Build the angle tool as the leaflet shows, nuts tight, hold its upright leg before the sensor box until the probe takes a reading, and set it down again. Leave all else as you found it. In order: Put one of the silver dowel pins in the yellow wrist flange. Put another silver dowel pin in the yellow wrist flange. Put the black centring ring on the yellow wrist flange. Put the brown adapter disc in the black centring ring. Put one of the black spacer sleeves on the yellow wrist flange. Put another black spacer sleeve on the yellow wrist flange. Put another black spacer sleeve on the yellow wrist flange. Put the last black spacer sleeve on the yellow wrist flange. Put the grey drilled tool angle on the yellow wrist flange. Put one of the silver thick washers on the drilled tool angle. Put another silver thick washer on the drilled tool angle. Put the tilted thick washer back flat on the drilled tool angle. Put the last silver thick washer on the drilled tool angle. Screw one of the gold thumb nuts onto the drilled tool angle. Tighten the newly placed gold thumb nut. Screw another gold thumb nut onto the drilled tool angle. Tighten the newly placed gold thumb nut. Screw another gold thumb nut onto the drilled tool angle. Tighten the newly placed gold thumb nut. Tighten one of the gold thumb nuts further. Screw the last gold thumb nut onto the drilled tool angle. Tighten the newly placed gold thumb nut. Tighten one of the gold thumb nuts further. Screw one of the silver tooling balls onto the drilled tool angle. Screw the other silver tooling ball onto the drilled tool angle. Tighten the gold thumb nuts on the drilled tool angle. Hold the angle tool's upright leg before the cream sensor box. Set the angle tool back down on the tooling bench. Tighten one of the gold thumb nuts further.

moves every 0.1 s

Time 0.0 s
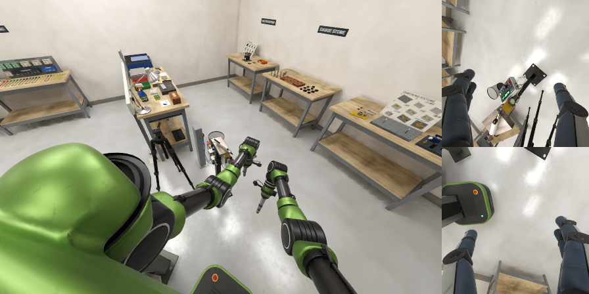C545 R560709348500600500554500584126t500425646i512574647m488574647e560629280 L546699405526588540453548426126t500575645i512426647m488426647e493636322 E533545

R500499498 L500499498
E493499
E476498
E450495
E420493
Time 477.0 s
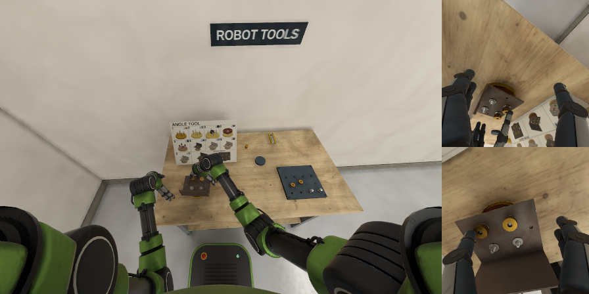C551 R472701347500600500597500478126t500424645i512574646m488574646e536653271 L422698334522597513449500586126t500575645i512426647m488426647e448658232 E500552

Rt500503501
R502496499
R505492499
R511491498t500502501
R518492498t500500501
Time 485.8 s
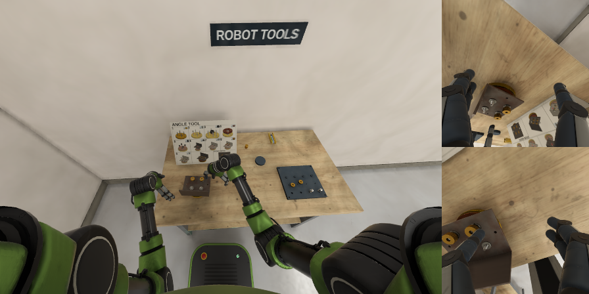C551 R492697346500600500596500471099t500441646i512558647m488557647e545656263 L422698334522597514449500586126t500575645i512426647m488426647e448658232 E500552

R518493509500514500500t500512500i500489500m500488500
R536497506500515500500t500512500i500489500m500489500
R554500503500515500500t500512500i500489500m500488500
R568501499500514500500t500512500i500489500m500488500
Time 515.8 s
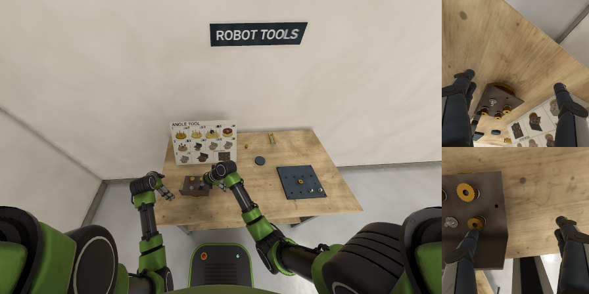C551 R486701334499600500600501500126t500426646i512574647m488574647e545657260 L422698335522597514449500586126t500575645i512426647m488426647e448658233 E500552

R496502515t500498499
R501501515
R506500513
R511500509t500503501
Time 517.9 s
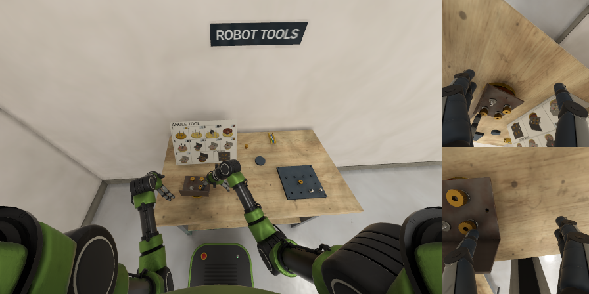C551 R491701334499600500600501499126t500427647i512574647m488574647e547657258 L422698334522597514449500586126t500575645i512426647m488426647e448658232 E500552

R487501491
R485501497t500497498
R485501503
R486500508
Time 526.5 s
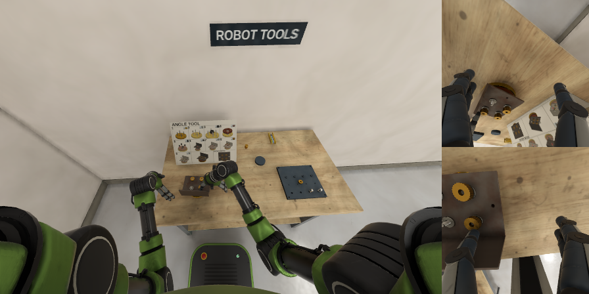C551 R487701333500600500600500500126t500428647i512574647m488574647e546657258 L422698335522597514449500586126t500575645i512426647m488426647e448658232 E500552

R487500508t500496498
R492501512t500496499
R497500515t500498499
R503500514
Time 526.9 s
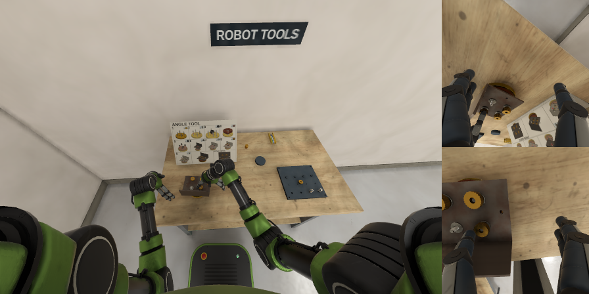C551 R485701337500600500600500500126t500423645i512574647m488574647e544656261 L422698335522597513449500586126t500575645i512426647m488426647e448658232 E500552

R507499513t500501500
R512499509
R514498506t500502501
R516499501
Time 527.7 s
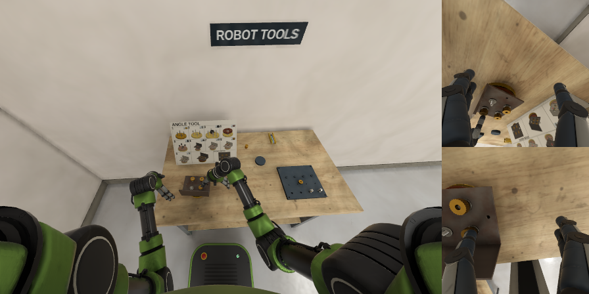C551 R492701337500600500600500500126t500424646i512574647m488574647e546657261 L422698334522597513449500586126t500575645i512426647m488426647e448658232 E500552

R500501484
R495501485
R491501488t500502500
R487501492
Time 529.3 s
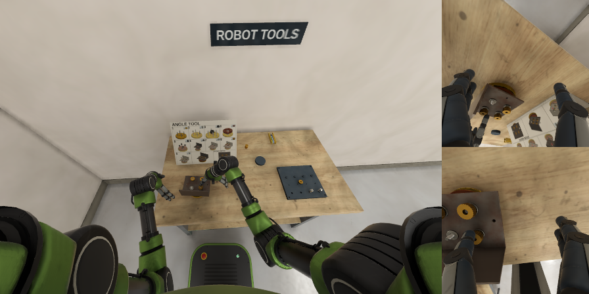C551 R489701340500600500600500500126t500422645i512574647m488574647e545656263 L422698334522597514449500586126t500575645i512426647m488426647e448658232 E500552

R513500490t500505502
R508501488
R503501488t500504501
R500501491
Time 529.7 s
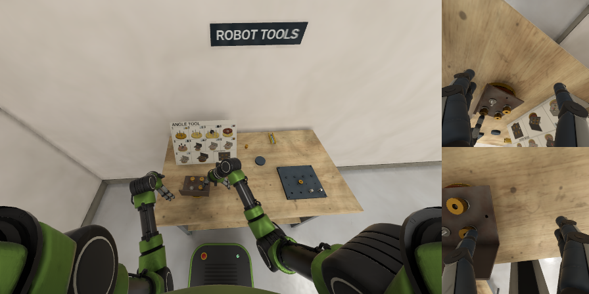C551 R492701337500600500600500499126t500427646i512574647m488574647e546657260 L422698334522597513449500586126t500575645i512426647m488426647e448658232 E500552

hold
hold
hold
R499497499t500499500
R500494501t500498500
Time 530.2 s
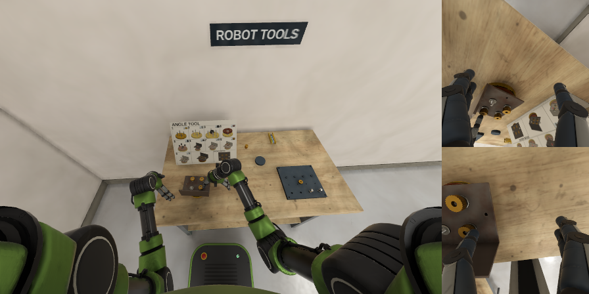C551 R492701336500600500600500499126t500428647i512574647m488574647e547657259 L422698334522597513449500586126t500575645i512426647m488426647e448658232 E500552

R500493507t500497499
R500494514
R500496521
R500498525
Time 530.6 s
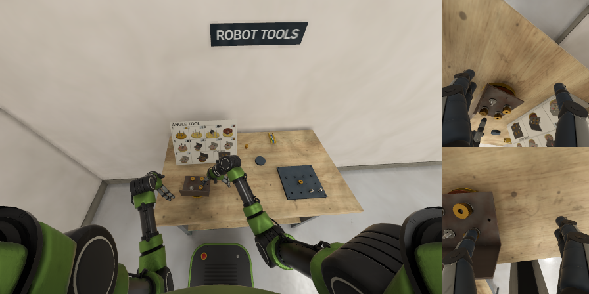C551 R492699341500600500600500500126t500425646i512574647m488574647e545656263 L422698335522597514449500586126t500575645i512426647m488426647e448658232 E500552

R500499525
R500500522
R500501516
R500501511
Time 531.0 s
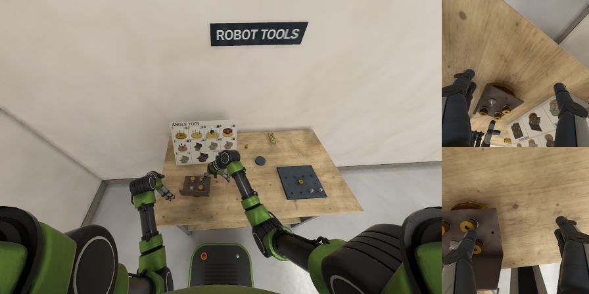C551 R492699348500600500600500500126t500425645i512574647m488574647e543655269 L422698334522597513449500586126t500575645i512426647m488426647e448658232 E500552

R501501506
hold
R501500500
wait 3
R500503499
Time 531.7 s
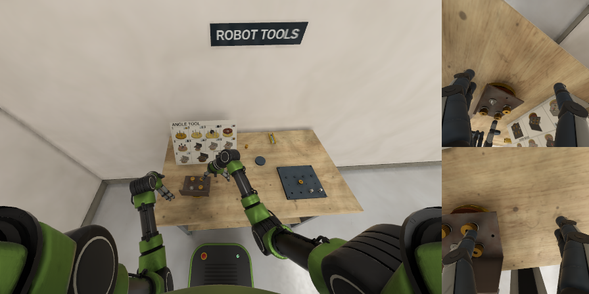C551 R492700349500600500600500500126t500425645i512574647m488574647e543654270 L422698334522597513449500586126t500575645i512426647m488426647e448658232 E500552

R500506498
R500506497
R500504494
R498503491
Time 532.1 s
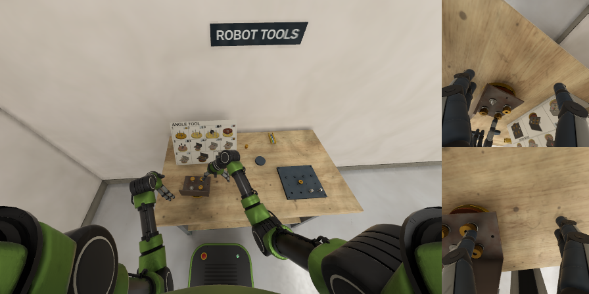C551 R491701349500600500600500500126t500425645i512574647m488574647e543654270 L422698334522597514449500586126t500575645i512426647m488426647e448658232 E500552

R495502488
R491502488
R488502491
R487502496
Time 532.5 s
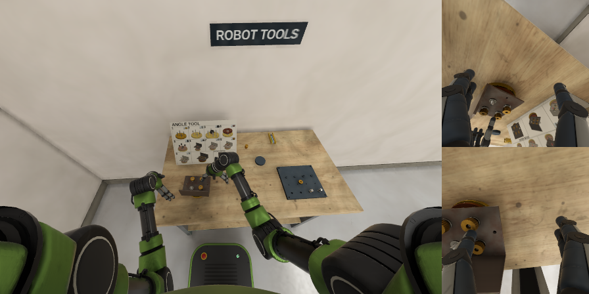C551 R489701346499600500600501499126t500424645i512574647m488574647e543655268 L422698334522597514449500586126t500575645i512426647m488426647e448658232 E500552

R486502501t500501501
R488502507
R490502512
R495501516
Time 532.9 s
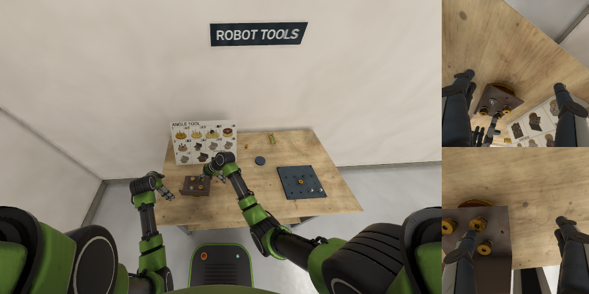C551 R485702347500600500600500500126t500423645i512574647m488574647e541654270 L422698335522597514449500586126t500575645i512426647m488426647e448658232 E500552

R500500516
R506499515t500503501
R511499512t500504501
R515500507
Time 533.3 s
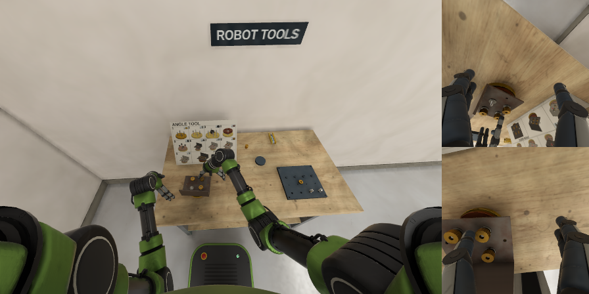C551 R486702352500600500600500500126t500422644i512574647m488574647e540652274 L422698334522597513449500586126t500575645i512426647m488426647e448658232 E500552

R516501503t500505502
R517501498t500506503
R516501493t500507503
R513501488t500508504
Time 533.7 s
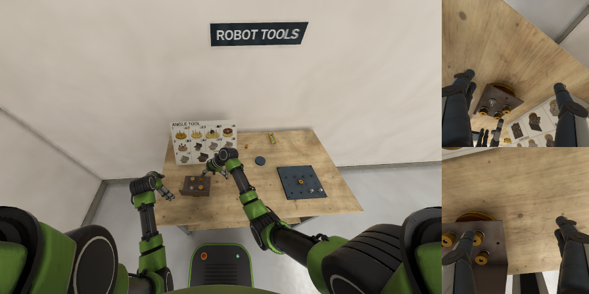C551 R490701353499600500600501499126t500422644i512574647m488574647e542653273 L422698334522597514449500586126t500575645i512426647m488426647e448658232 E500552

R509501484t500509504
R504501482t500508503
R499501482
R494502484t500506502
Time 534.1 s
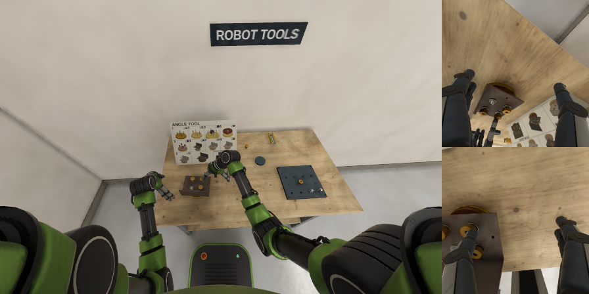C551 R491701349499600500600501499126t500426646i512574647m488574647e543654269 L422698334522597514449500586126t500575645i512426647m488426647e448658232 E500552

R490502488
R487502492t500503501
R486502497t500501500
R486503501t500499500
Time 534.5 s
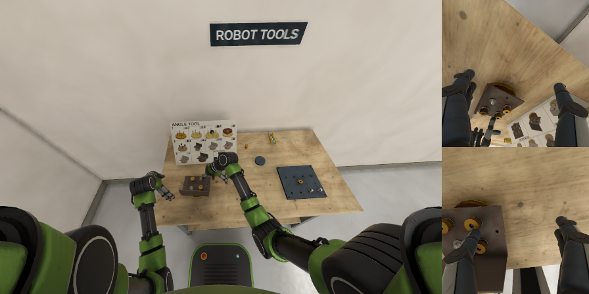C551 R488701347499600500600501499126t500431648i512574647m488574647e542655268 L422698335522597514449500586126t500575645i512426647m488426647e448658232 E500552

R487503506t500497499
R490503510t500495499
R495502513t500496499
R500502513t500497499
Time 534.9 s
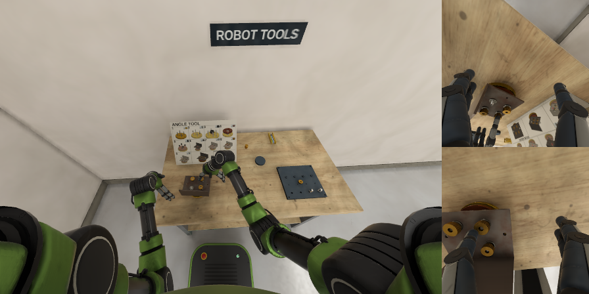C551 R485701349499600500600501500126t500425646i512574647m488574647e541653272 L422698335522597514449500586126t500575645i512426647m488426647e448658232 E500552

R505501513t500499500
R510501510
R513500507
R515500503t500503501
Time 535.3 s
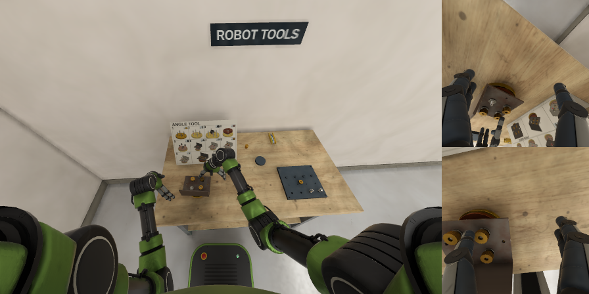C551 R487702353500600500600500500126t500421644i512574647m488574647e540652274 L422698334522597513449500586126t500575645i512426647m488426647e448658232 E500552

R516500499t500505502
R515501494t500506502
R513501489t500507502
R508502488
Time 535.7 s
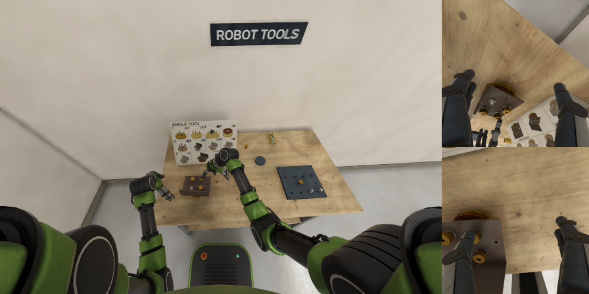C551 R491701352499600500600501499126t500423644i512574647m488574647e542653272 L422698334522597514449500586126t500575645i512426647m488426647e448658232 E500552

R504502489t500506502
R502502492
R501502494t500505502
hold
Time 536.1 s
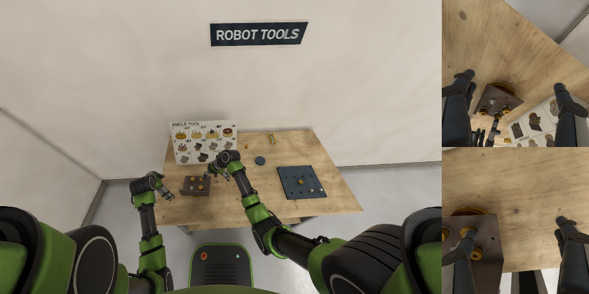C551 R491701350499600500600501499126t500425645i512574647m488574647e543654270 L422698334522597514449500586126t500575645i512426647m488426647e448658232 E500552

hold
hold
R501496498t500508502i500496500m500496500
R502490499t500514501i500488500m500488500
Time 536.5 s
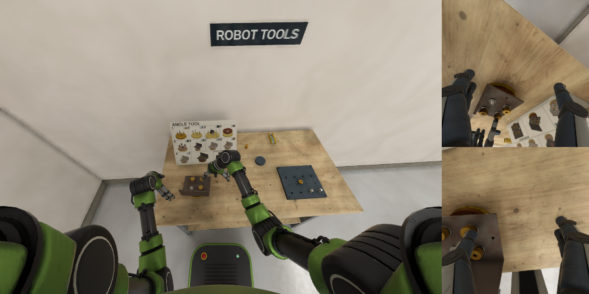C551 R491701350499600500600501499126t500426645i512573647m488573647e543654270 L422698334522597514449500586126t500575645i512426647m488426647e448658232 E500552

R506485502i500489500
R512483505500500499500t500510499i500490499m500490499
R527488504500502499500t500510499i500489499m500490499
R543494502500503500500t500511500i500489500m500489500
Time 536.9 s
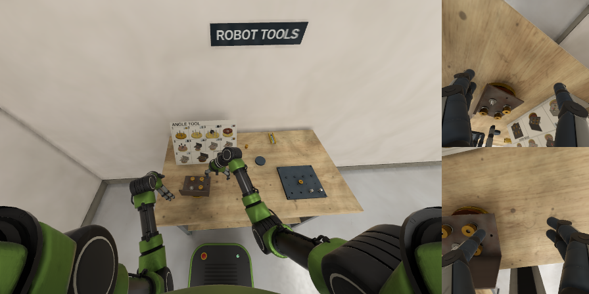C551 R494697351500600500600500499102t500441646i512560647m488560647e544654271 L422698334522597513449500586126t500575645i512426647m488426647e448658232 E500552

R559500499500504500500t500512500i500488500m500488500
R569502498500505500500t500512500i500487500m500488500
R572504497500506500500t500511500i500488500m500488500
R572504498500506499500t500511500i500488500m500488500
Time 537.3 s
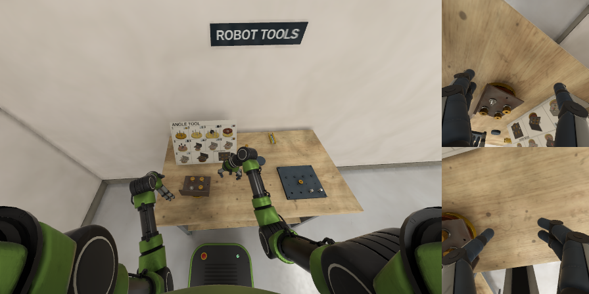C551 R514697351500600500600500494069t500457646i512543646m488544647e549656266 L422698334522597514449500586126t500575645i512426647m488426647e448658232 E500552

R571503498500506499500t500512500i500488500m500488500
R570501498500506499500t500512500i500488500m500488500
R571501497500506499500t500511500i500488500m500488500
R571501496500506499500t500504499i500498500m500497500
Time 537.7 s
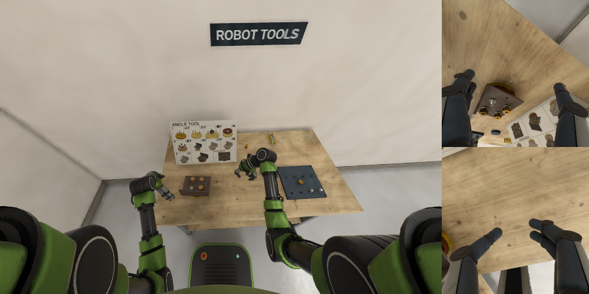C551 R536698351500600500599500487041t500471646i512529647m488530647e554657263 L422698334522597514449500586126t500575645i512426647m488426647e448658232 E500552

R572502496500505499500t500511497i500492498m500492498
R571502496500505499500t500502500i500499500m500499500
R571502497500505500500t500508498i500493499m500493499
R570501497500506500500t500498501i500499501m500499501
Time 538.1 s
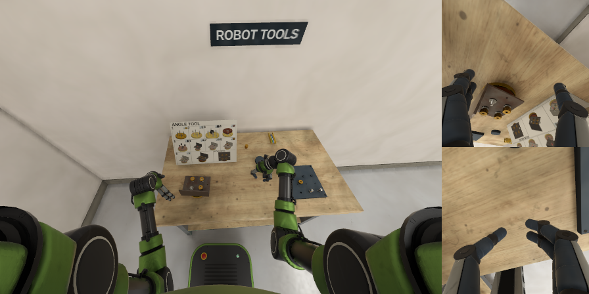C551 R559699350500600500598500482030t500477644i512524646m488525646e558657263 L422698334522597514449500586126t500575645i512426647m488426647e448658232 E500552

R570502497500506499500t500504499i500496499m500496499
R571504496500506499500t500496502i500501501m500501501
R572502498500506499500t500497501
R572501500500506499500
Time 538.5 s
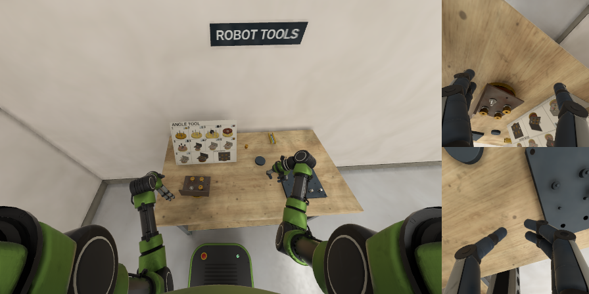C551 R578700349500600500597500476028t500477645i512523646m488523646e564655266 L422698334522597514449500586126t500575645i512426647m488426647e448658232 E500552

R569500501500505499500i500501500
R566501501500505499500
R562504501
R559507501
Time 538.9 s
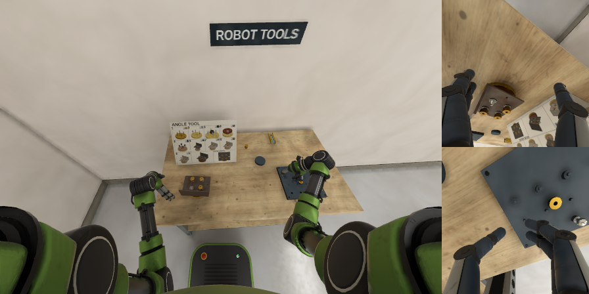C551 R603701350500600500595500470032t500475645i512524647m488524647e573652272 L422698334522597514449500586126t500575645i512426647m488426647e447658232 E500552

R553509500500500499500
R546509500500499499500
R536511500
R526513500
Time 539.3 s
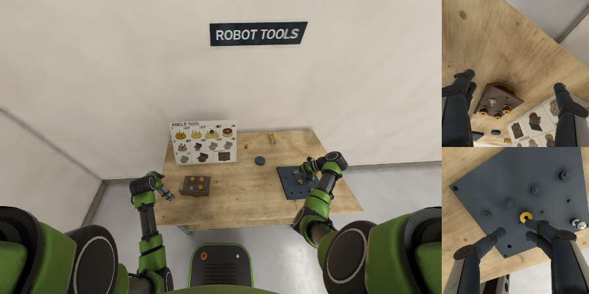C551 R618704351500600500595500470032t500475645i512524647m488524647e581648277 L422698334522597514449500586126t500575645i512426647m488426647e447658232 E500552

R516513500500499500500
R508511500
R503507499
hold
